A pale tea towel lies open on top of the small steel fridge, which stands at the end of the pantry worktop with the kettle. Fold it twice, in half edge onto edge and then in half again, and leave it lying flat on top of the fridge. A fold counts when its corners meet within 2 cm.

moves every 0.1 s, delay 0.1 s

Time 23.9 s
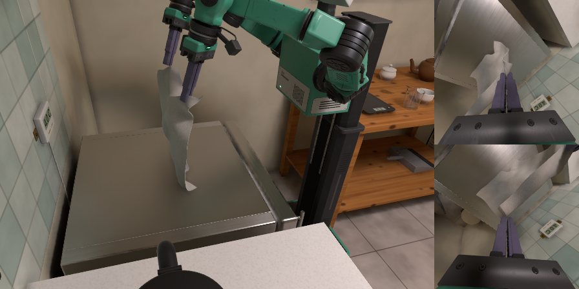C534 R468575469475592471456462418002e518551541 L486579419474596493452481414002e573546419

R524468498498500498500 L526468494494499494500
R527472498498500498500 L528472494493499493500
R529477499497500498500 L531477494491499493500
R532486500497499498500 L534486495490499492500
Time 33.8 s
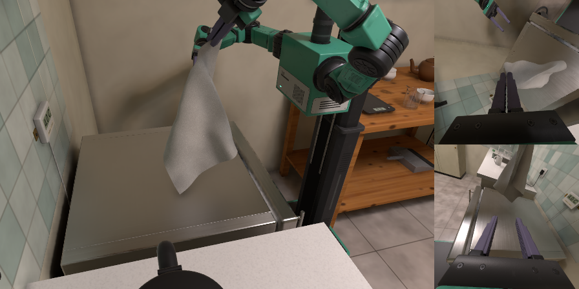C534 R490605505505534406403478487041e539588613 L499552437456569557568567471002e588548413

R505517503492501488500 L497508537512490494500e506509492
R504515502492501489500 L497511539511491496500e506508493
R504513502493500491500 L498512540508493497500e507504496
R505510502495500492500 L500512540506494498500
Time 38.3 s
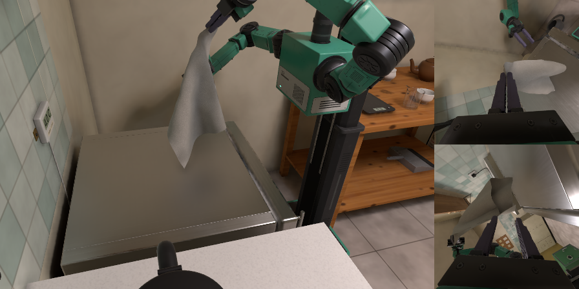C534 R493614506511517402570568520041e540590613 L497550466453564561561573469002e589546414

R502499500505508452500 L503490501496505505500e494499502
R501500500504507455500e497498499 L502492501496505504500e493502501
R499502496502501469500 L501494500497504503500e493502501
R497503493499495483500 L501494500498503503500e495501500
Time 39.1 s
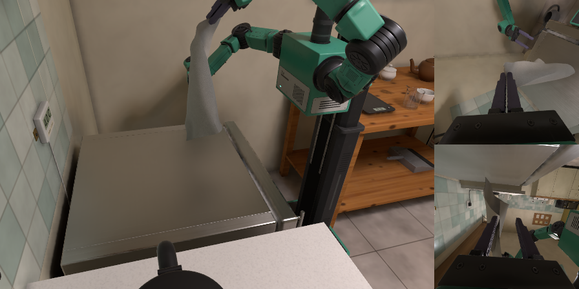C534 R491617502524510404597500525041e530591607 L497546467454565560551575458002e586546414

R502499500
hold
hold
hold
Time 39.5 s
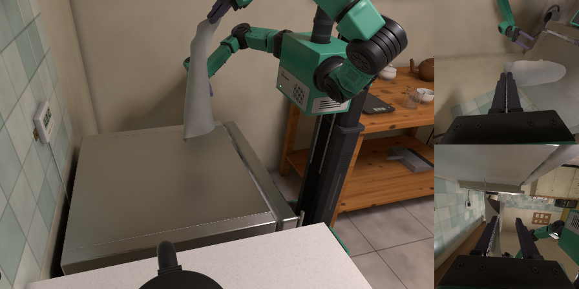C534 R492617502524511404597500525041e530591607 L498546467454565560551575458002e586546414

L500500500
hold
L501500499
hold
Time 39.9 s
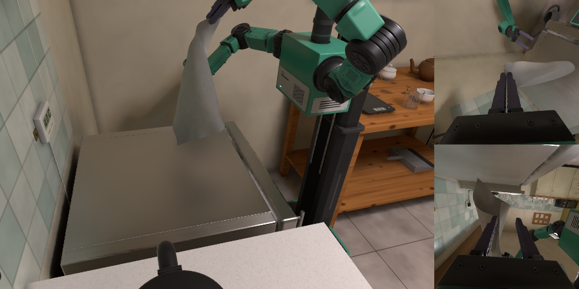C534 R491617502524511404597500525041e530591607 L497546466454565560551575458002e586546414

hold
hold
hold
hold
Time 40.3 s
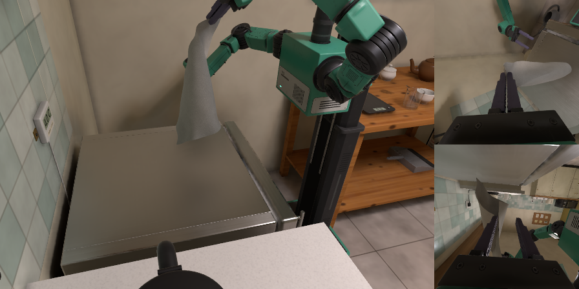C534 R491617502524511404597500525041e530591607 L497546466454565560551575458002e586546414

hold
hold
hold
hold
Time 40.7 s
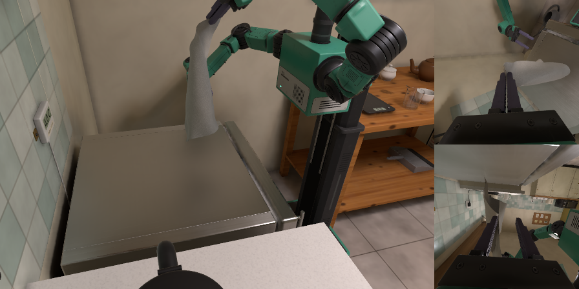C534 R491617502524511404597500525041e530591607 L497546466454565560551575458002e586546414

hold
hold
hold
hold
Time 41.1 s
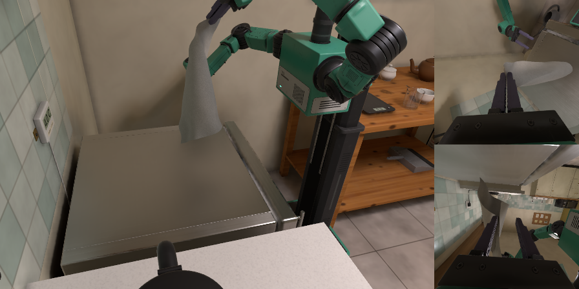C534 R491617502524511404597500525041e530591607 L497546466454565560551575458002e586546414

hold
hold
hold
hold
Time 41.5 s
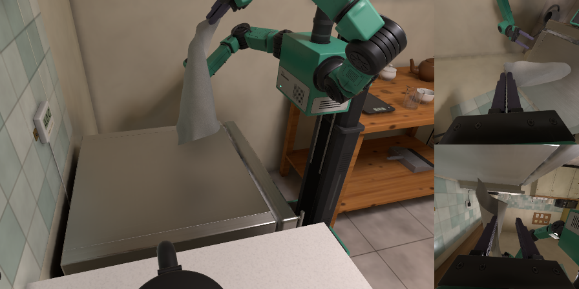C534 R491617502524511404597500525041e530591607 L497546466454565560551575458002e586546414

hold
hold
hold
hold
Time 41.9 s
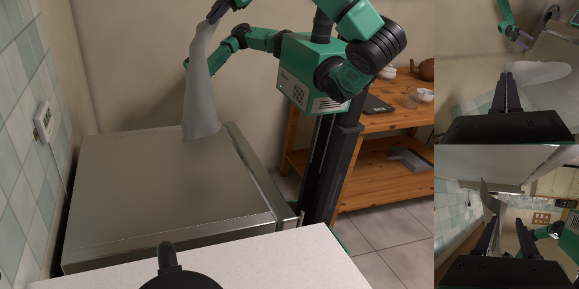C534 R491617502524511404597500525041e530591607 L497546466454565560551575458002e586546414

hold
hold
hold
hold
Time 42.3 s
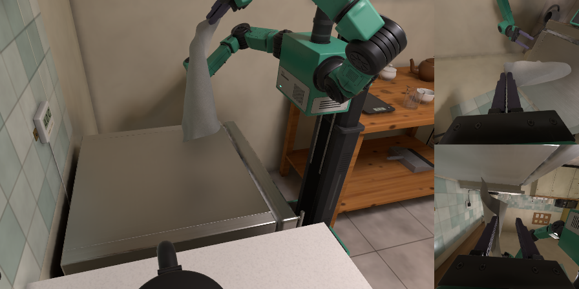C534 R491617502524511404597500525041e530591607 L497546466454565560551575458002e586546414

hold
hold
hold
hold
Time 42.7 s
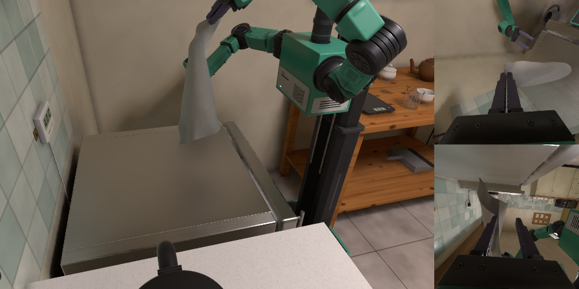C534 R491617502524511404597500525041e530591607 L497546466454565560551575458002e586546414

hold
hold
hold
hold
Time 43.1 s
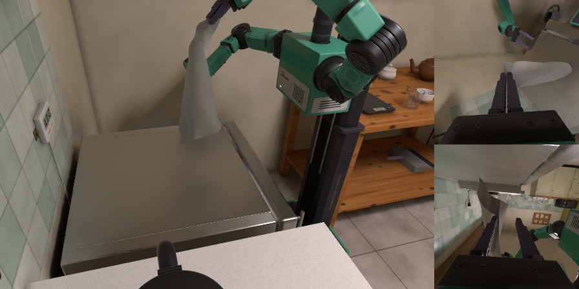C534 R491617502524511404597500525041e530591607 L497546466454565560551575458002e586546414

hold
hold
hold
hold
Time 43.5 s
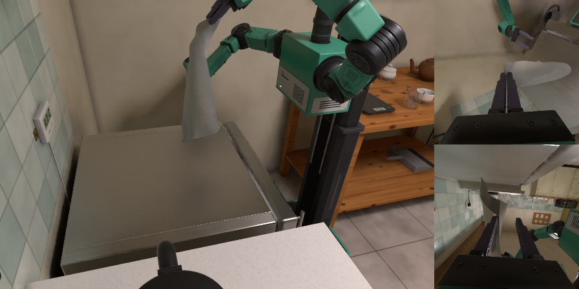C534 R491617502524511404597500525041e530591607 L497546466454565560551575458002e586546414

hold
hold
hold
hold
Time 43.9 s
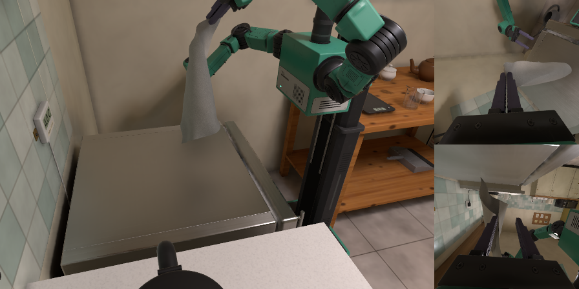C534 R491617502524511404597500525041e530591607 L497546466454565560551575458002e586546414

hold
hold
hold
hold
R499502491500496500497
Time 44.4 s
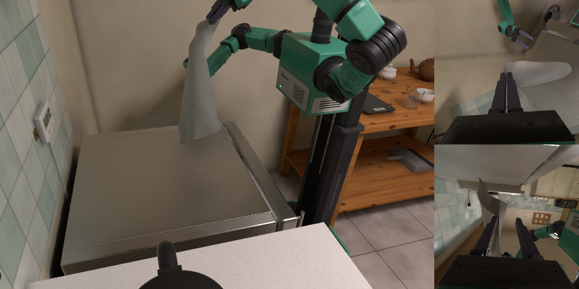C534 R491617502524511404597500525041e530591607 L497546466454565560551575458002e586546414

R496504483500492500496
R493505478500491500500
R493506477499491500500
R495505478499491500500
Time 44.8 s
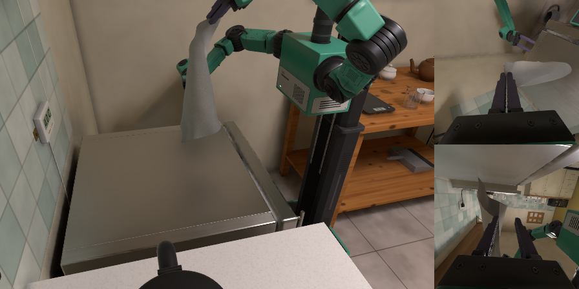C534 R489619495536510407593500536037e519593596 L497546466454565560551575458002e586546414

R496504482499492500500
R498502490
L502499501
hold
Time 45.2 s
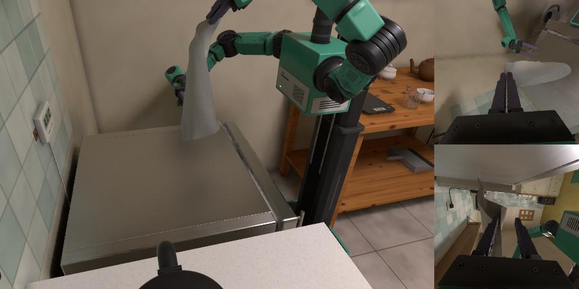C534 R487621488544509411590500545037e514595588 L497546466454565560551575458002e586546414

R501499501500500500500
hold
hold
hold
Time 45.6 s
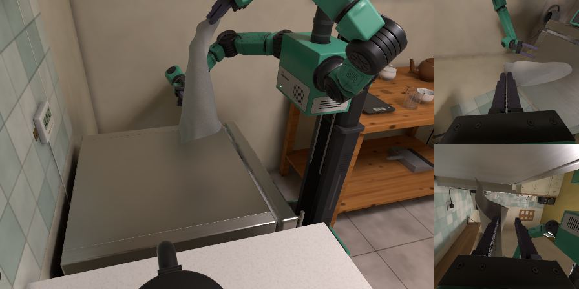C534 R487620489544508411590500545037e514595588 L497546466454565560551575458002e586546414

hold
hold
hold
hold
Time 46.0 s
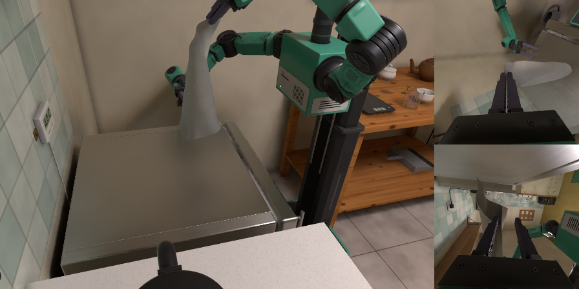C534 R487620488544509411590500544037e514595588 L497546466454565560551575458002e586546414

hold
hold
hold
hold
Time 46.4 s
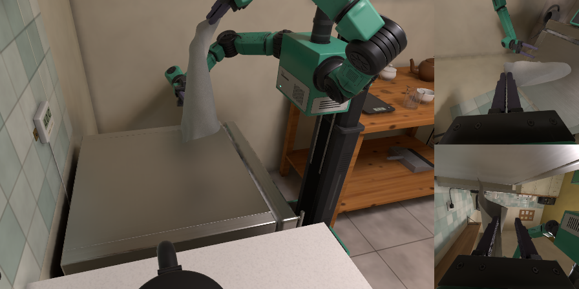C534 R487621488544509411590500544037e514595588 L497546466454565560551575458002e586546414

hold
hold
hold
hold
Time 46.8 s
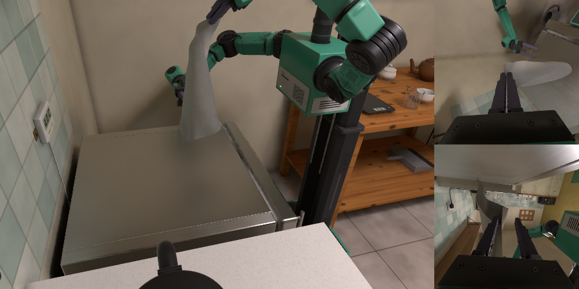C534 R487621488544509411590500544037e514595588 L497546466454565560551575458002e586546414

hold
hold
hold
hold
hold
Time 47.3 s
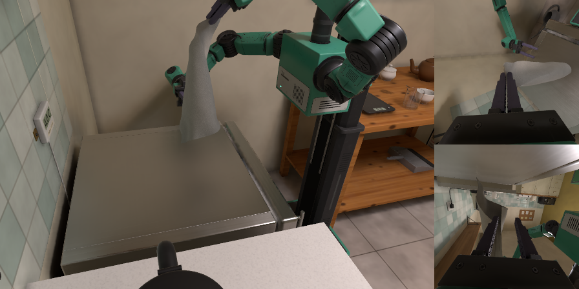C534 R487621488544509411590500544037e514595588 L497546466454565560551575458002e586546414

hold
hold
hold
R504499490499498500497
R508498479498496499500
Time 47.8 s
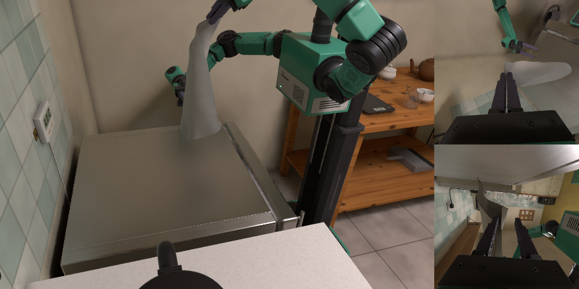C534 R488620487545508411589500546037e514595587 L497546466454565560551575458002e586546414

R510498471498496498500
R510498468497496499500e490503475
R510498470497496499500
R511499474499497499500
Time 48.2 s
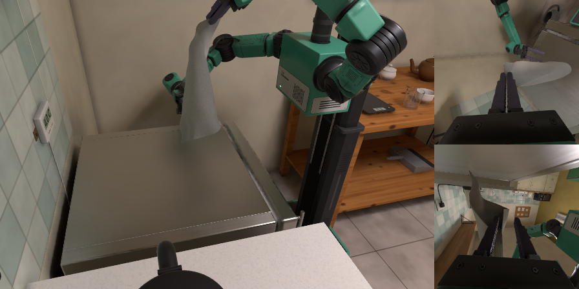C534 R492620474552503415585500552034e510597576 L497546466454565560551575458002e586546414

R511499478499498500500
R511499481499498500500
R510500484
R508499486
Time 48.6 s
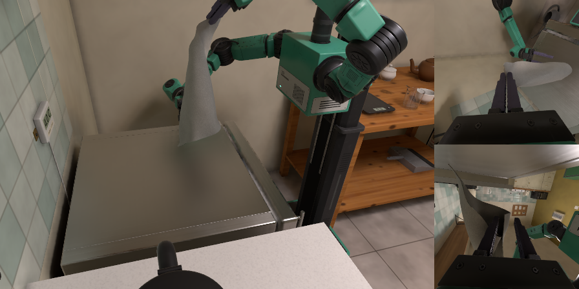C534 R496620465555502416584500555034e508598570 L497546466454565560551575458002e586546414

R506499492499500500500
hold
R501499501500500500500
hold
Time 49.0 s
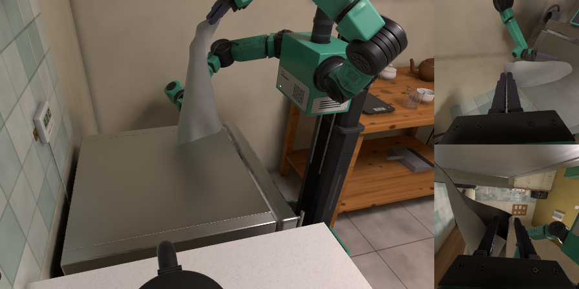C534 R498620462555502416584500555034e508599569 L497546466454565560551575458002e586546414

hold
R501499501
hold
hold
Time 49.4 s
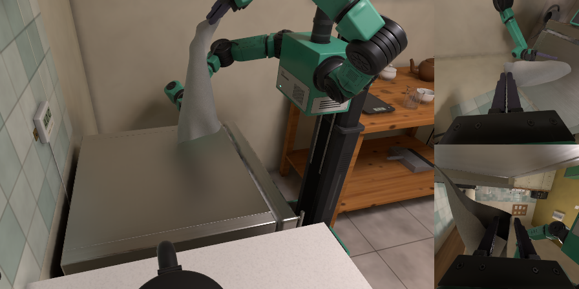C534 R497620463555502416584500555034e508599569 L497546466454565561551575458002e586546414

hold
hold
hold
hold
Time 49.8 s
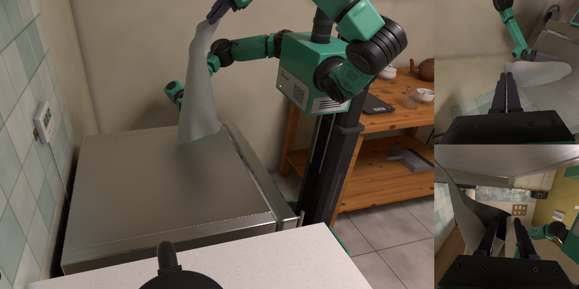C534 R497620463555502416584500555034e508599569 L497546466454565560551575458002e586546414

hold
hold
hold
hold
hold
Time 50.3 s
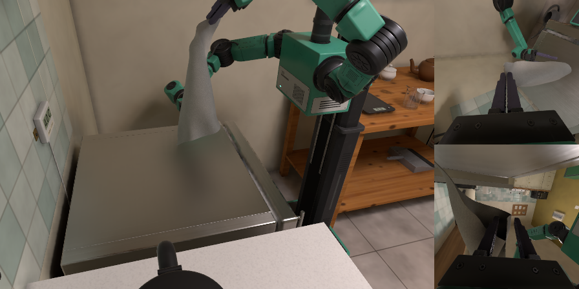C534 R497620463555502416584500555034e508599569 L497546466454565560551575458002e586546414

hold
R501499501500500500466
hold
hold
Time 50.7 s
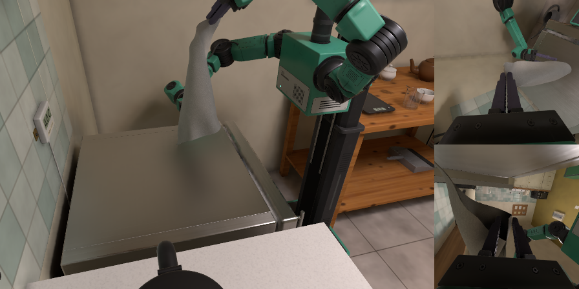C534 R497620463555502416584500555002e508599569 L497546466454565560551575458002e586546414

hold
hold
hold
hold
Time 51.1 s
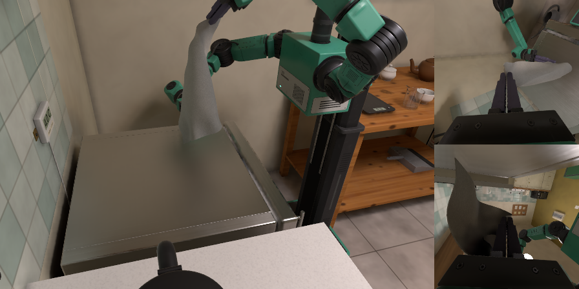C534 R497620463555502416584500555002e508599569 L497546466454565560551575458002e586546414

hold
hold
hold
hold
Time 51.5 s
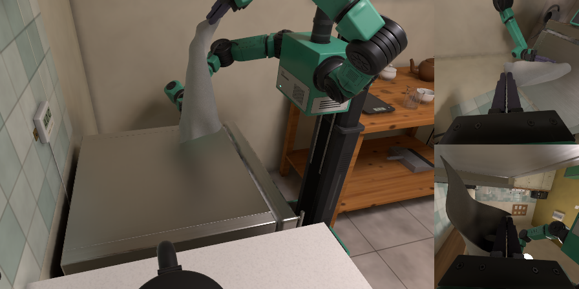C534 R497620463555502416584500555002e508599569 L497546466454565560551575458002e586546414

hold
hold
hold
hold
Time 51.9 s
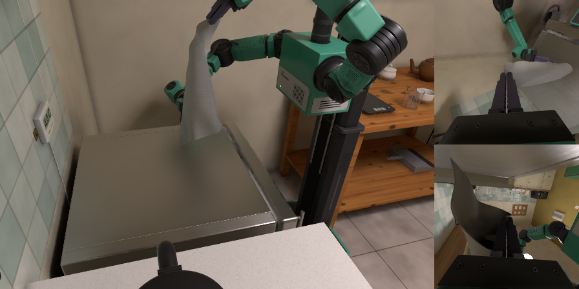C534 R497620463555502416584500555002e508599569 L497546466454565560551575458002e586546414

hold
hold
hold
hold
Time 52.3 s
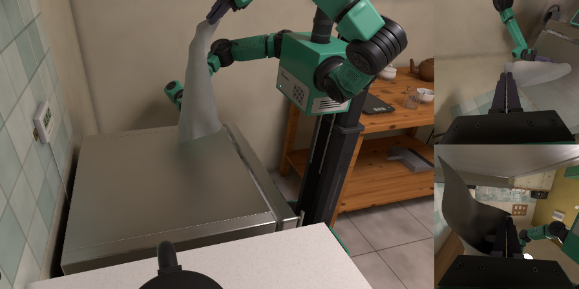C534 R497620463555502416584500555002e508599569 L497546466454565560551575458002e586546414

hold
hold
hold
hold
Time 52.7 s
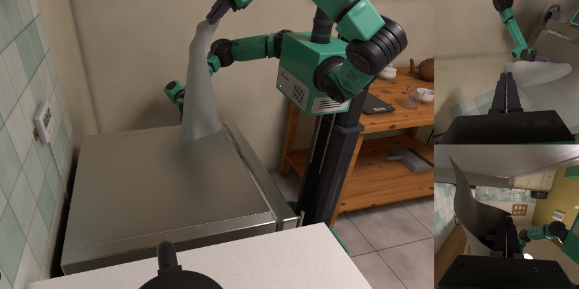C534 R497620463555502416584500555002e508599569 L497546466454565560551575458002e586546414

hold
hold
hold
hold
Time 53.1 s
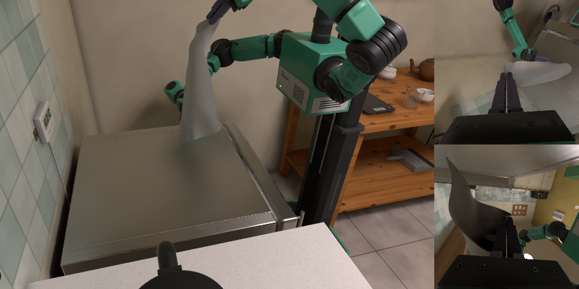C534 R497620463555502416584500555002e508599569 L497546466454565560551575458002e586546414

hold
hold
R500489509504503504500 L504499492497502503500
R499480517508506508500 L508500483494505506500
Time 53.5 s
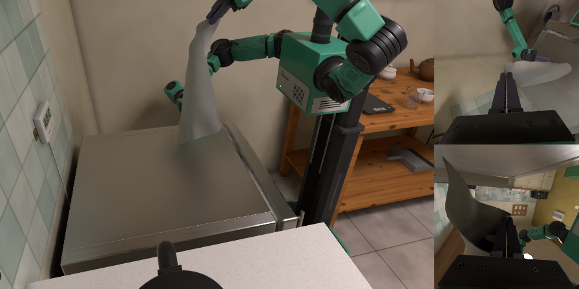C534 R497618464553505415585500553002e508597572 L497546465454565560550575456002e587547414

R499475521510507510500 L511500478492508507500
R499472522511507511500 L511500476491508507500
R498471522513507511500 L510502475491508507500
R498471521513507510500 L510503475490509507500
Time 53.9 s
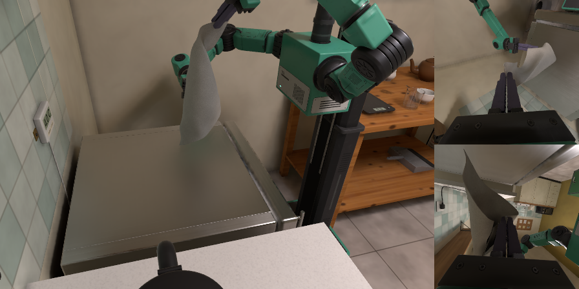C534 R496607473540528413590507543002e513583586 L502547454453567557535574442002e590550411

R498471520513507510500 L510503476490509507500
R499470520514507509500 L510503476490509507500
R500469520514507508500e516466509 L510504476490509507500
R500468519515508508500e516467506 L511505476490509507500
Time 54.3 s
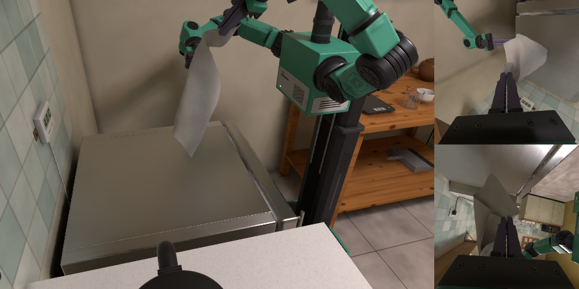C534 R495594482525549417593512534002e520569593 L506549443454571554518567428002e592553409

R502468519516508507500e514469501 L511506476490509507500
R502468518516507506500e513470497 L511507476490509507500
R502468517516507506500e513470493 L510508477490509506500
R502468516516508506500e513470490 L509510478490509506500
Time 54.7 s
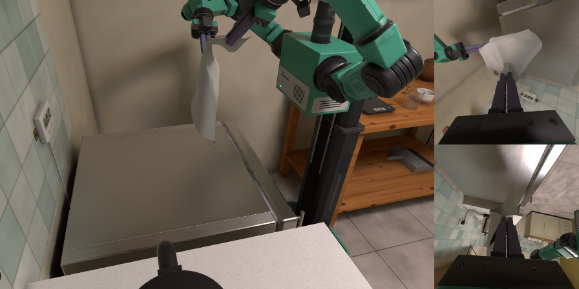C534 R495580490509569429595514526002e526556593 L510552432453573549501556417002e594557406

R502469515515508506500e512472487 L509512480489509506500
R503469512515508508500e509476484 L508514483490510506500
R502470508514507510500e507478481 L505518490491511507500
R501471504513505512500e506480479 L502524497491513508500
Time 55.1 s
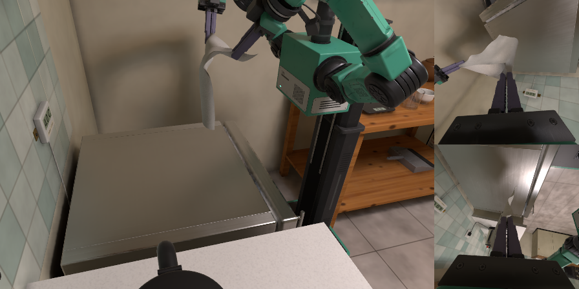C534 R496566495492584446596521518002e531545587 L513559425453575546482543411002e597562404

R501472502512504513500e507480478 L500530503492514509500
R501473500511505513500e508481478 L498536508495514510500
R502476499510504512500e507484479 L496540513497513510500
R502479498508503511500 L494542517499512509500
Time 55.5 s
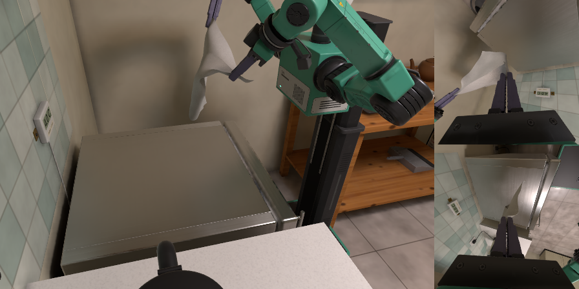C534 R496555494473588462592536517002e534537577 L512574428452572550458531415002e602572401

R502484498506503509500 L493541521501511509500
R501487497504502508500 L492540524502509509500
R501490497502501506500 L491538526502508508500
R502492497501501505500e502498494 L491536526502507508500
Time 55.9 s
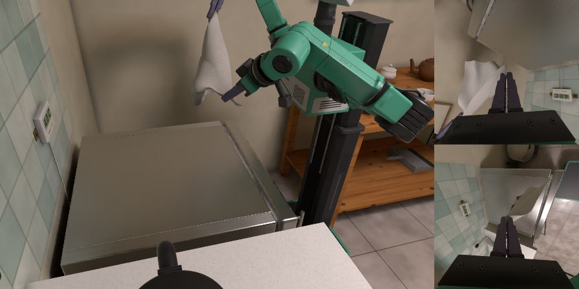C534 R497550492461587470588545518002e538532571 L508591438451564559442527423002e606580400

R502494497500501504500e499500496 L493529522502505506500
R502495498499500503500e498501498 L495522516501503504500
L498513508500502502500
hold
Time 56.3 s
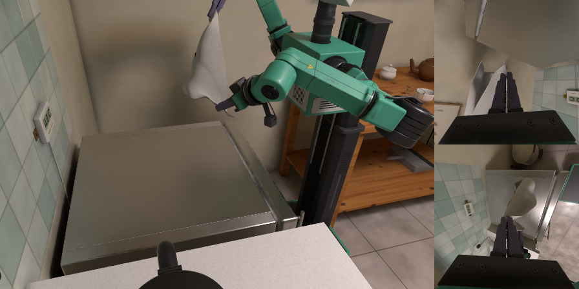C534 R497550490457586471586549517002e537532569 L505600446450558564436526427002e607583400

hold
L501503500
hold
hold
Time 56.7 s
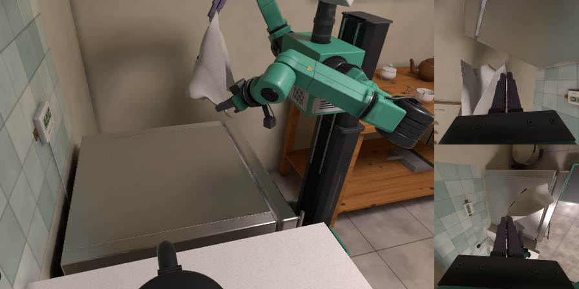C534 R497550490457586471586549517002e537532569 L505600446450558565436526427002e607583400

hold
hold
hold
hold
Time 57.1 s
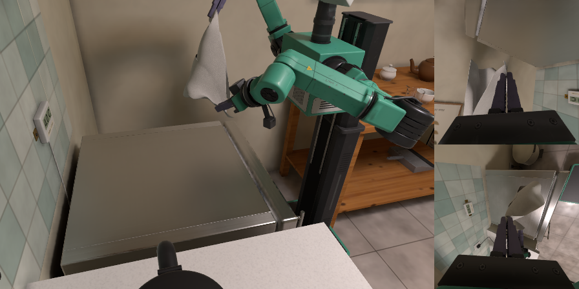C534 R497550490457586471586549517002e537532569 L505600446450558565436526428002e607583400

hold
hold
hold
hold
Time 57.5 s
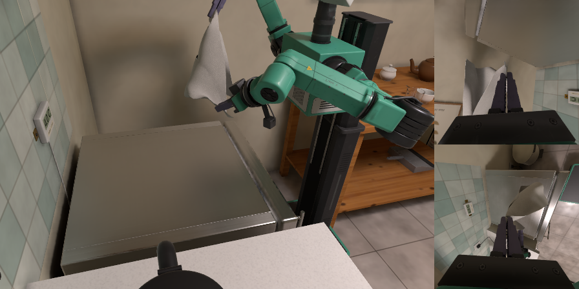C534 R497550490457586471586549517002e537532569 L505600446450558565436526428002e607583400

hold
hold
hold
hold
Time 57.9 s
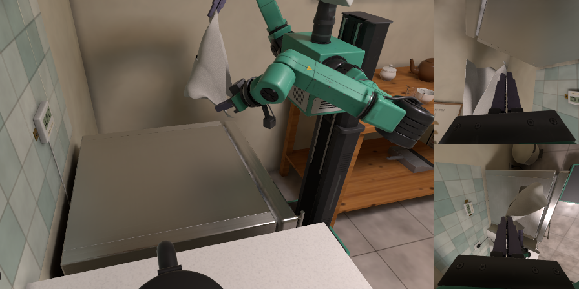C534 R497550490457586471586549517002e537532569 L505600446450558565436526428002e607583400

hold
hold
hold
hold
